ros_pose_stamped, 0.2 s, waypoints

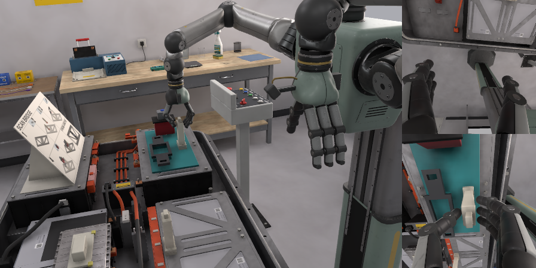R 470 -425 227, -1 0 -100, -100 -1 1, 28, tips 0 -23 144, 23 22 146, 0 22 146, -23 23 146. L 310 273 436, 0 -1 -100, 0 -100 1, 126, tips 0 76 145, 23 -74 147, 0 -74 147, -23 -74 147. Base. Camera 637 835 741, -18 -90 -41, -97 22 -6
right_pose: {position: {x: 0.4696, y: -0.4248, z: 0.2270}, orientation: {x: 0.709, y: -0.705, z: -0.003, w: 0.001}}
right_gripper: {position: 0.0279}
right_thumb: {thumb_x: 0.0000, thumb_y: -0.0233, thumb_z: 0.1439}
right_index: {index_x: 0.0230, index_y: 0.0222, index_z: 0.1462}
right_middle: {middle_x: 0.0000, middle_y: 0.0223, middle_z: 0.1463}
right_ring: {ring_x: -0.0230, ring_y: 0.0225, ring_z: 0.1462}
left_pose: {position: {x: 0.3095, y: 0.2732, z: 0.4363}, orientation: {x: 1.000, y: 0.000, z: -0.002, w: 0.004}}
left_gripper: {position: 0.1261}
left_thumb: {thumb_x: 0.0000, thumb_y: 0.0757, thumb_z: 0.1449}
left_index: {index_x: 0.0230, index_y: -0.0740, index_z: 0.1466}
left_middle: {middle_x: 0.0000, middle_y: -0.0740, middle_z: 0.1466}
left_ring: {ring_x: -0.0230, ring_y: -0.0740, ring_z: 0.1465}
base: {forward: 0.0000, left: 0.0000, turn_left: 0.000}

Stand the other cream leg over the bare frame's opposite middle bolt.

right_pose: {position: {x: 0.4690, y: -0.4245, z: 0.2251}, orientation: {x: 0.709, y: -0.705, z: -0.002, w: 0.000}}
right_gripper: {position: 0.0296}
right_thumb: {thumb_x: 0.0000, thumb_y: -0.0244, thumb_z: 0.1449}
left_pose: {position: {x: 0.3093, y: 0.2732, z: 0.4362}, orientation: {x: 1.000, y: 0.000, z: -0.002, w: 0.004}}
base: {forward: -0.0001, left: -0.0001, turn_left: 0.000}
